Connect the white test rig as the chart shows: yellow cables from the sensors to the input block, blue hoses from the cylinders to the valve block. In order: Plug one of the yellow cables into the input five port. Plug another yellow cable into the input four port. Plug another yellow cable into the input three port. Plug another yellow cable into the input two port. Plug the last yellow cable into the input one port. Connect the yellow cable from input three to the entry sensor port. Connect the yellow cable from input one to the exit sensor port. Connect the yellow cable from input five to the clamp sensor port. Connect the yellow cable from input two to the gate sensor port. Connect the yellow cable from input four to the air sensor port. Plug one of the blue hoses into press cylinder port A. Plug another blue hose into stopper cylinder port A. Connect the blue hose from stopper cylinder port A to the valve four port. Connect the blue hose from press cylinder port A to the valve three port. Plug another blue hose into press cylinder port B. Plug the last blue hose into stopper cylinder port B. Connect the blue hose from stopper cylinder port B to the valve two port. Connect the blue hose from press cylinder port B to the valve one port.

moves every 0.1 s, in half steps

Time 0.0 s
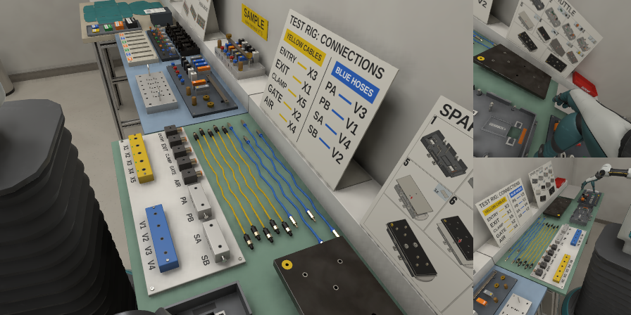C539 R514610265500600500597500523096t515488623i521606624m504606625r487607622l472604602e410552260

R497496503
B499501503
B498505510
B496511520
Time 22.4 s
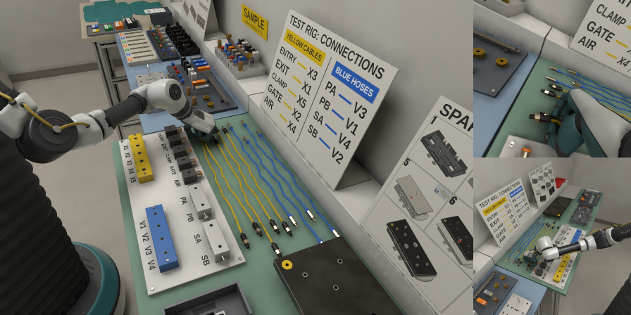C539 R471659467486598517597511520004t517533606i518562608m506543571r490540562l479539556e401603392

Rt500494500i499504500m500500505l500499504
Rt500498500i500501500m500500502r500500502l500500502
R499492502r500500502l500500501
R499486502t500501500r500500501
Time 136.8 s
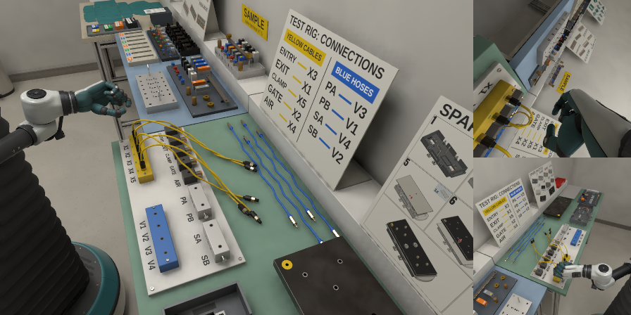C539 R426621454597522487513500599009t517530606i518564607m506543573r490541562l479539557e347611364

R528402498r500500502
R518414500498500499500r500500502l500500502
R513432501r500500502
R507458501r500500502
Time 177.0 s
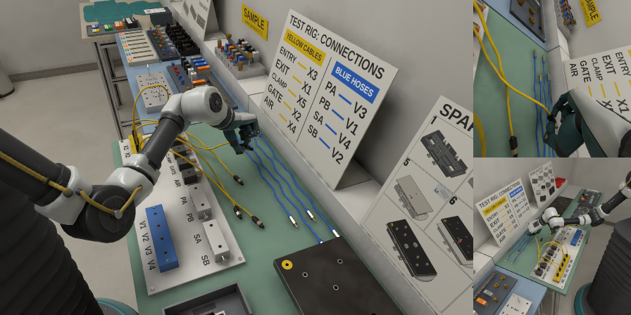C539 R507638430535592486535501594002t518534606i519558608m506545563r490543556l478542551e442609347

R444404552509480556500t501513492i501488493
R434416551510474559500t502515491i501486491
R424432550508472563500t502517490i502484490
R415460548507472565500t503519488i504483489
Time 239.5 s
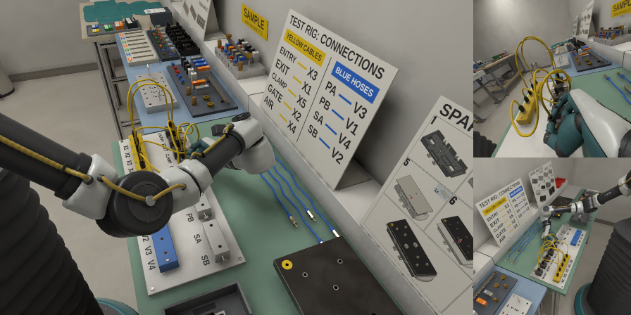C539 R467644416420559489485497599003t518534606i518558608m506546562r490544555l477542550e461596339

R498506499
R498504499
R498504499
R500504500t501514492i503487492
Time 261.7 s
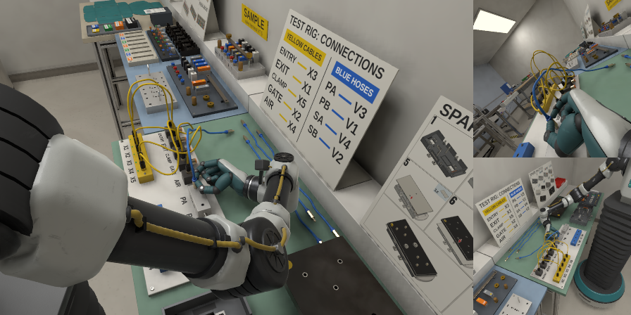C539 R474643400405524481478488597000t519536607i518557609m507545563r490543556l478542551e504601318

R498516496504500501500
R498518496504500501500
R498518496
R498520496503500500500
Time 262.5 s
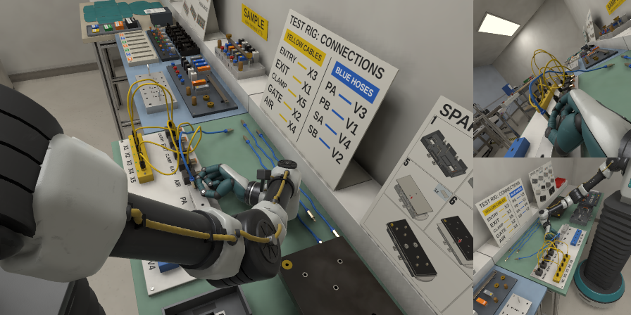C539 R475647399404524482478483596000t519542604i520550606m507545562r490543556l478542551e502600322

Rt502522484i505479483
Rt502523484
R499498502500500500500t503523483
hold
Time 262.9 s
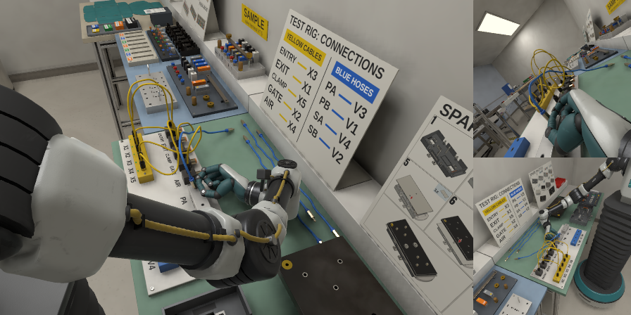C539 R475647399405524482478484596000t519542605i520550607m507545562r490543556l478542551e502600322

Rt503522482i505480482
Rt503521482i505481482
hold
Rt502519483i505483483
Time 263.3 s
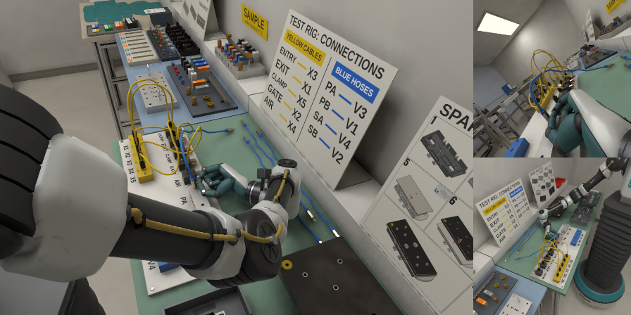C539 R475647400405524483478484596000t519542605i519550607m507545562r490543556l478542551e502600322

R496498499t501509491i503493491m500500502r500499502l501499502
R496496499t499494498i500509499m500499505r500498507l501498505
Rt498483501i498518502m500499510r500498506l501497506
R497494497t498481504i498517504m499499508l500499506
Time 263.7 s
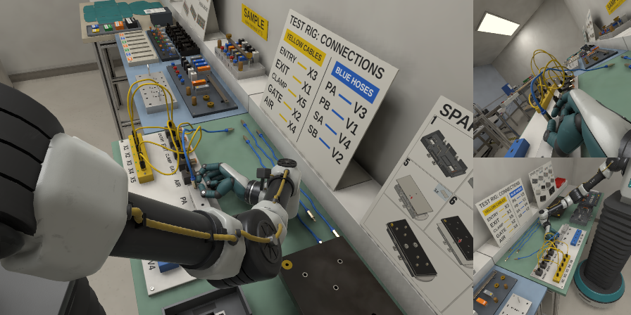C539 R475647400405524482478483596005t519533604i518563607m507544570r490540562l479539556e502600322

R497492497t498485504i499510502m499500506r500500502
R498490496t497493503i500502500m500500503r500500502l500500502
R498488496t497498502i500498500r500500502l501500501
R498488496t497501501i500498500r500500502
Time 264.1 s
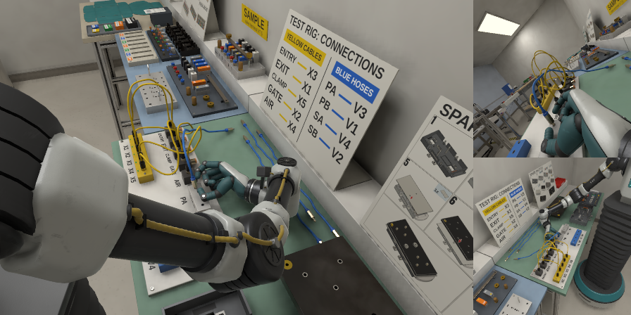C539 R475645400405524482478484596017t517524608i518567608m506544574r490540564l479539559e503601321

R498488499t499503499i500498500r500500502
R497488500t501504499
R497490500t501504499i500499500
R498492499i500499500
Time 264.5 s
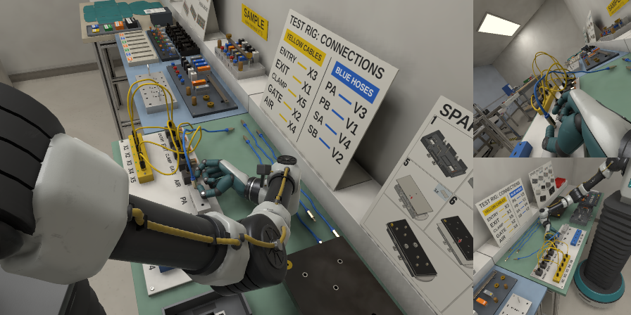C539 R475644400405524482478483596012t517528607i518566608m506544574r490540566l479539559e503601319

Rt501502500
Ri500499500
Ri500499500
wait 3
R493494499497500500500
R490490499496502499500
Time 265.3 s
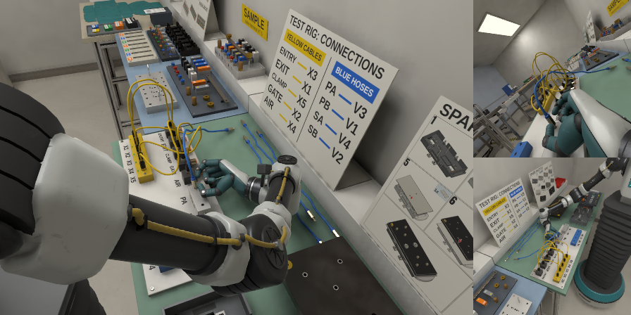C539 R475644400404524482478484596010t518529607i518565608m506544574r490540566l479539559e504601319

R490490499494502498500
R492490501491504498500
R492490501491502498500
R490490499493502499500
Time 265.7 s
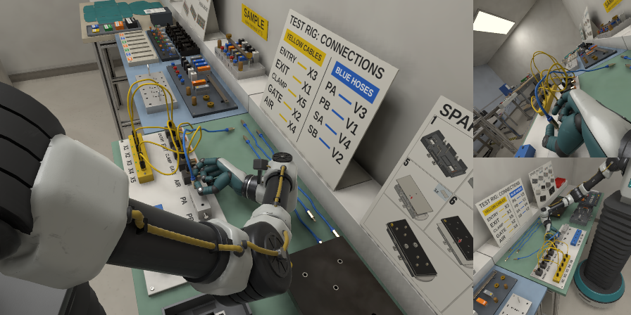C539 R473642400404524483480489597010t518529607i518565608m506544574r490540566l479539559e505601316

R492488501493502499500
R492490501493504499500
R492490501493502499500
R490490499494502498500
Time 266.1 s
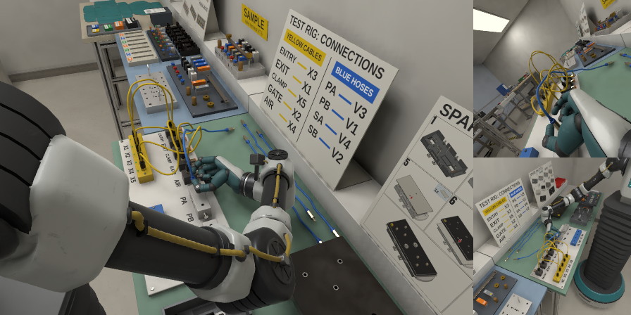C539 R472641400404524483481494598010t518529607i518565608m506544574r490540566l479539559e505601314

hold
hold
hold
Rt500504500i501495500
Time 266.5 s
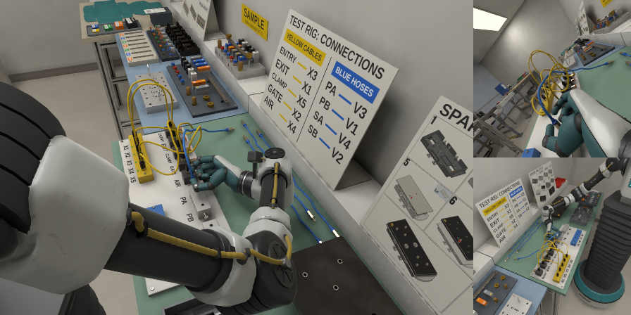C539 R471640400404524483482496598009t518530607i518564608m506544574r490540566l479539559e506601313

hold
Rt500504500i500494500
Ri500494500
Rt499502500i500495500
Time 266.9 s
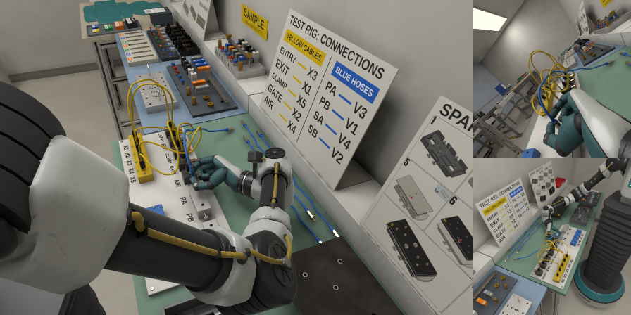C539 R472640400404524483482495598001t518534607i518557609m507544574r490540566l479539559e506601313

Rt500502500i501494500
Rt500502498i501496498
Rt501510494i502489493m500500497r500500498l500500498
Rt501516490i503485489r500500497
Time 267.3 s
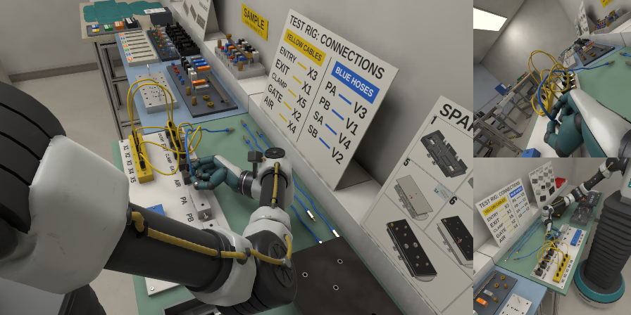C539 R471640400404524483482495598000t518535606i520553608m507544573r490540565l479539558e506601313

Rt502516491i503485490m500500497l501500497
Rm500500497r500500497
Rt502517491i503484490m500500497r500500497l501501498
Rm500500497l500500498
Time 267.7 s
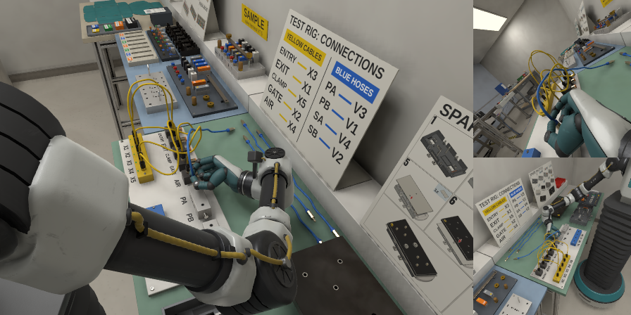C539 R471640400404524483482495598000t518536606i519553607m507544569r490540561l479540555e506601313

Rt501513493i502487492m500500497r500500497l500500498
Rt501512494i502488493m500500497l500500498
Rm500500497r500501497l500501498
R498498499m500500497l500501498
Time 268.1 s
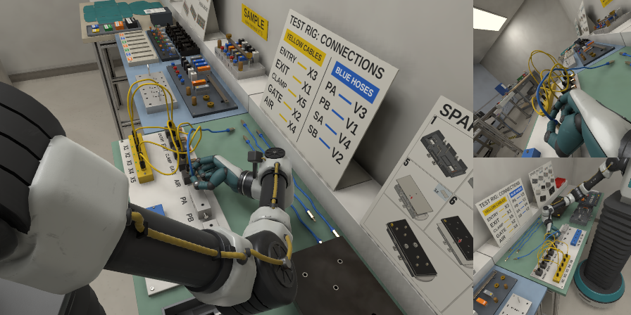C539 R472640400404524483482495598000t518536606i520553608m507544565r490540558l478540553e506601313

R504500495502500501500t501514492i502486491r500501498
R508504491504500501500t501515492m500501498r500501499l500501499
R508508491t502516491i503485490l500501499
R502510494506500500500t502519489i504483488r500501499
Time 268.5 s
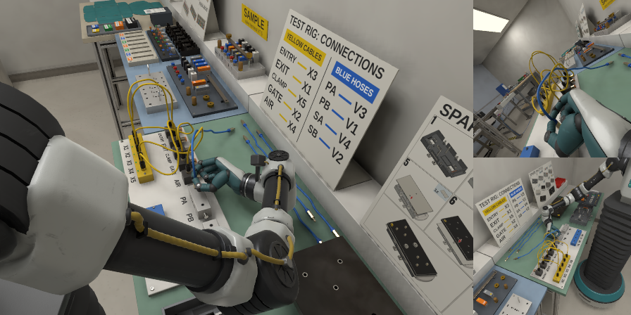C539 R473641399404524484482493598000t518536606i519553608m507545563r490541557l478542551e506601312

R500512497506500500500t502521487i504481486r500501499
R500514497504500501500t503523485i505479484r500502499
R501518496504500501500t503525483i505477482
R501520496504500501500
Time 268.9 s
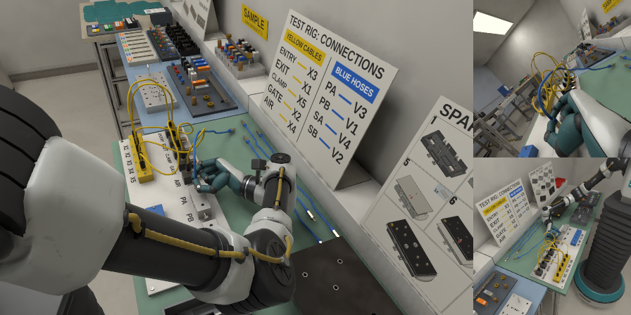C539 R473641399404524485481488598000t519536605i519552607m507545563r490543556l478542551e505601314

R501522496
R501524496501500498500
hold
hold
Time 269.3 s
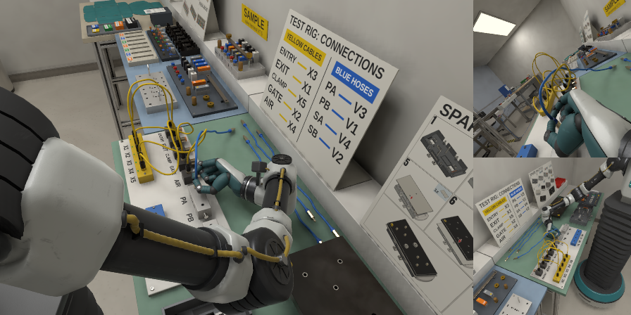C539 R473641399404524485481486597000t519537605i520552607m507545563r490543556l478542551e505601314

hold
hold
hold
R499522502487502499500
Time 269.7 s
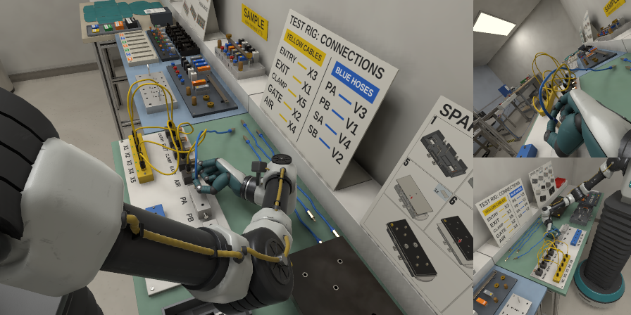C539 R473642399404524485481486597000t519537605i520552607m507545563r490543556l478542551e505601314

R499522504476502497500
R496522507467502495500
R496522507467500495500
R496522505477500496500
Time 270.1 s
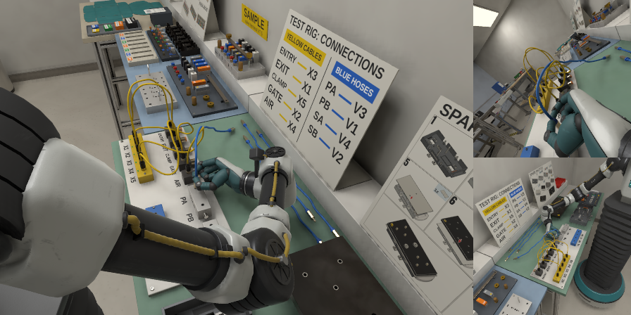C539 R473642400405524481482505598000t519536605i520552606m507545563r490543556l478542551e505601314

hold
hold
hold
hold
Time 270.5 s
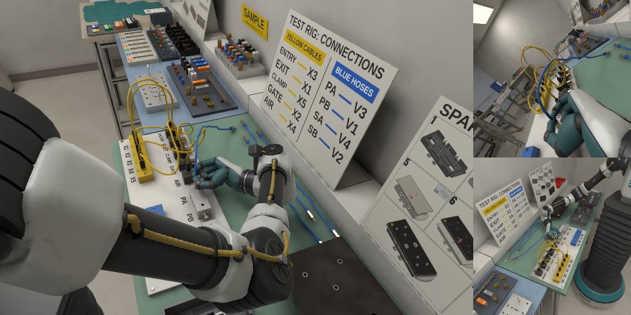C539 R473642401405524480482507598000t519536605i520552606m507545563r490543556l478542551e505601315

hold
hold
R498518493
R497518492
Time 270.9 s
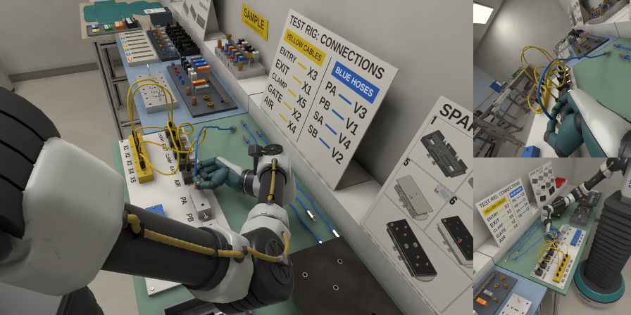C539 R473642400405524481482507598000t519536605i520552606m507545563r490543556l478542551e505601314

R495518490
R495518490
R495518490
R497518492
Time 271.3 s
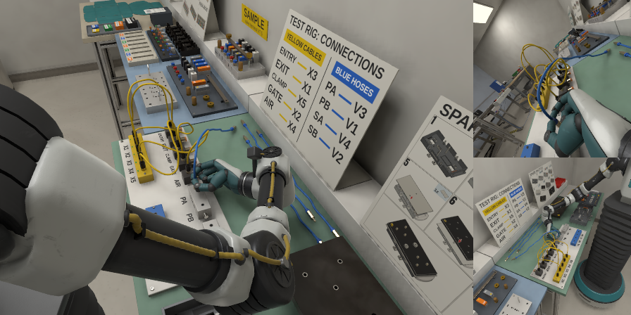C539 R472643400405524480482507598000t518536605i520552606m507545563r490543556l478542551e505602313

hold
hold
hold
hold
hold
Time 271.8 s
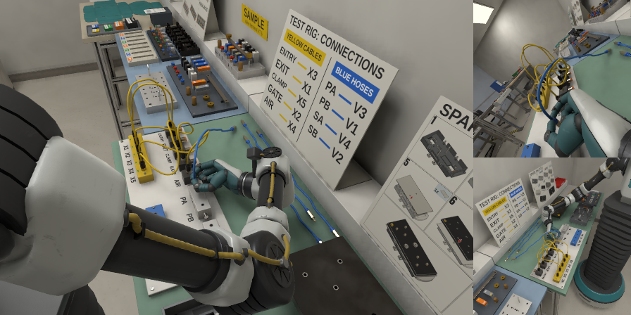C539 R472643400405524480482507598000t518536605i520552606m507545563r490543556l478542551e505602313

R498508496t502522486i504481486m500500501r499499501
R497502497t501512494i502492494m500499505r500497503l501498502
R497498500t500499500i499507500m500499509r500497508l500499504
R497494500499500502500t499494502i498512501m500499508r500499505l500498505
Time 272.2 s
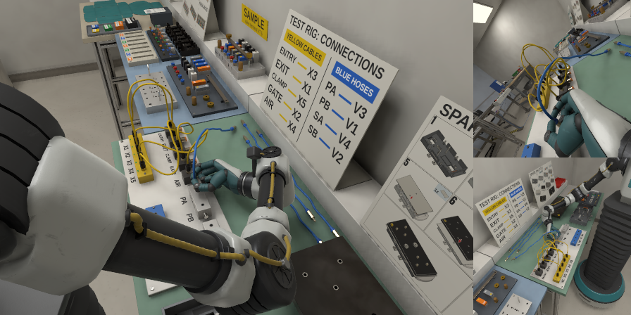C539 R472643399405524480482508598000t518535605i519556606m507544570r490540561l478540554e505602312

R500492503t499492502i498512501m500500503r500500503
R505490504i499508501m499500502r500500502l500500502
R527482505498500499500t500498500i500502501m499500502r500499503l501500502
R549474505495500493500t500501500i500499501m500500503r500500502
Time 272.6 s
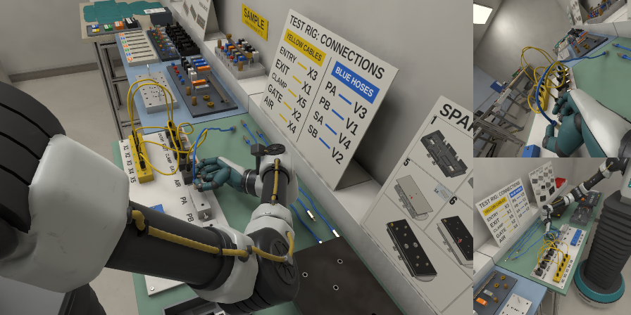C539 R475640400405524480482509598011t517529607i518566608m506543573r490540564l478539557e506601313

R566480494483500477500i500498500r500500502l501500502
R568494483469500460500l500500502
R571502474460502446500
R572502473458506442500
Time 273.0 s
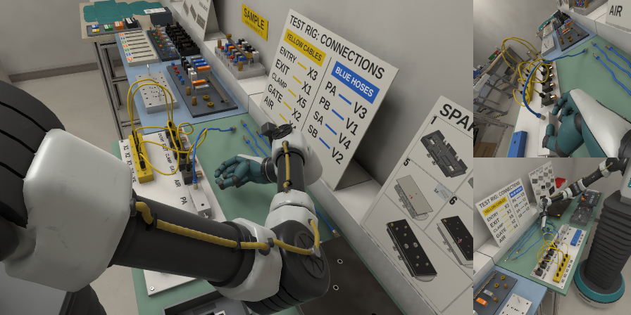C539 R489640397414544474488533594009t517530607i518564608m506544574r490540566l478539560e514594311

R573502471462512437500
R572504470466516436500
R570504468470518437500
R571506467473522437500
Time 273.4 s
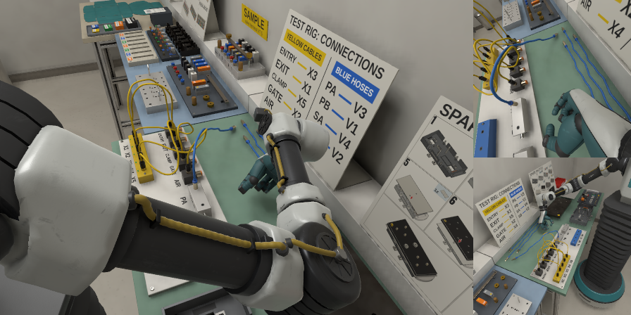C539 R505643391435570469517552583009t517530607i518564608m506544574r490540566l478539560e520589305

R573506468477526435500
R573508468480528435500
R574510467483530435500
R576512465486534437500
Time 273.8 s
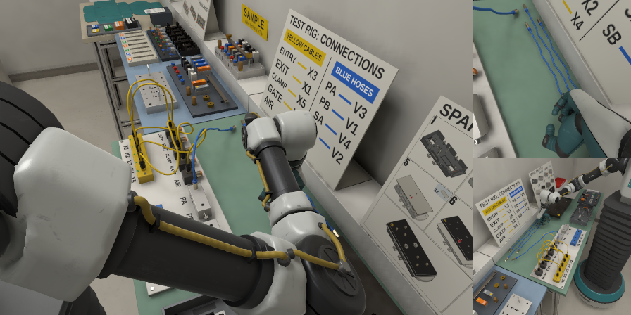C539 R521645385463588469554547570009t517530607i518564608m506544574r490540566l478539560e521590301

R577512467490536438500
R574514467493538438500
R570514468493536441500
R562514469494534447500
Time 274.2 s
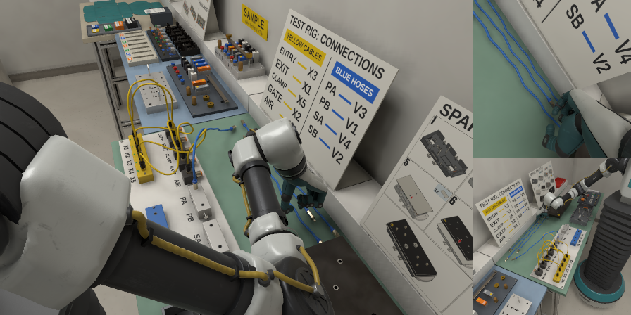C539 R537648379493595471583522551009t517530607i518564608m506544574r490540566l478539560e514597299

R549510474496528456500
R537508476496522462500
R526504483495514472500
R515502486496510480500
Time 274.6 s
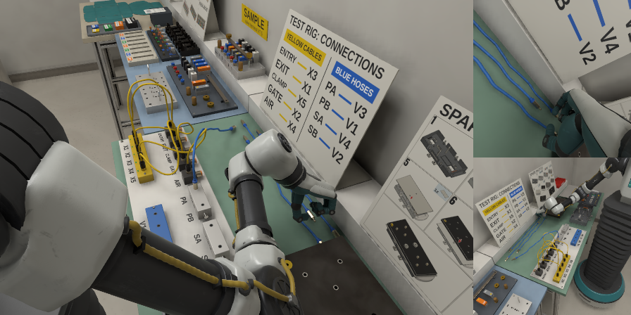C539 R545650375510594469592503538009t517530607i518564608m506544574r490540566l478539560e507603300

R507498492
hold
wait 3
R497498500
R499500502
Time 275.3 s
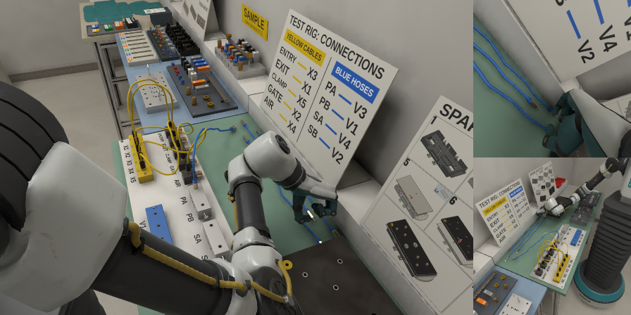C539 R546650374512594468593501537009t517530607i518564608m506544574r490540566l478539560e506604300

hold
hold
R497496500
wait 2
R489512498501502498500
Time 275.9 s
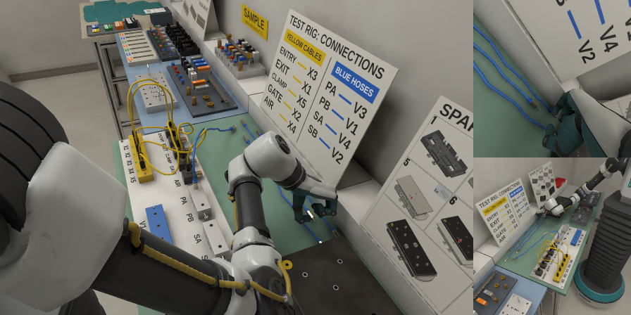C539 R546650375512594468593500537009t517530607i518564608m506544574r490540566l478539560e505604300

R480526496501506498500
R480536496
R490532499
R497530500
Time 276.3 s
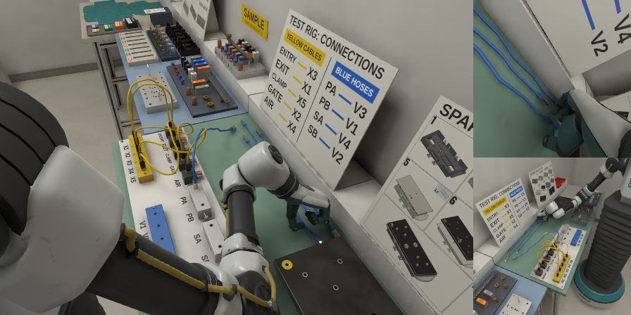C539 R543657374512594468594500534009t517530607i518564608m506544574r490540566l478539560e500607301

R499524502
R495512514
R489502528
R485496535
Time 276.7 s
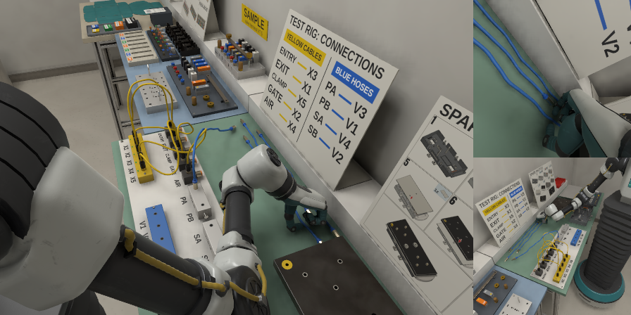C539 R542660378512594468594500534009t517530607i518564608m506544574r490540566l478539560e497609304

R484496536
R484498536
R485498532
R490500518
